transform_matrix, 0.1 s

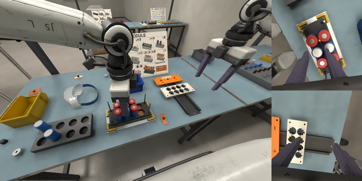R 379 -443 150, 0 0 -100, -100 0 0, 92. L 365 -44 109, 0 -1 -100, 96 -26 0, 43. Base. Camera 148 -23 426, 68 -20 -71, -28 -96 0
right matrix: -0.004 -1.000 0.000 0.379 -1.000 0.004 -0.001 -0.443 0.001 0.000 -1.000 0.150; gripper: 0.092
left matrix: 0.263 0.965 0.000 0.365 0.965 -0.263 -0.006 -0.044 -0.006 0.002 -1.000 0.109; gripper: 0.043
base: 0.000 0.000 0.000

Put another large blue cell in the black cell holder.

left matrix: 0.263 0.965 -0.001 0.365 0.965 -0.263 -0.006 -0.044 -0.006 0.000 -1.000 0.109; gripper: 0.046
